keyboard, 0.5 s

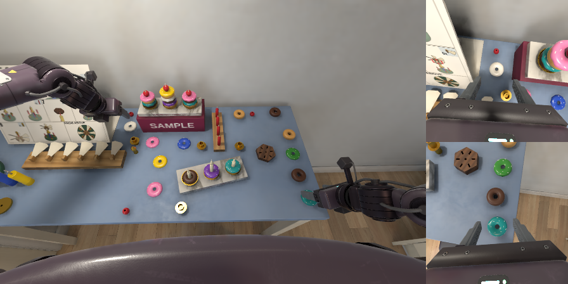R 336 586 198, -11 91 41, 97 0 25, 70. L -364 519 464, -2 90 43, 100 0 6, 70. Base. Head -2 56. Camera 641, 0 83 56, 100 0 0

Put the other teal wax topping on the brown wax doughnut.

R> f6 s2
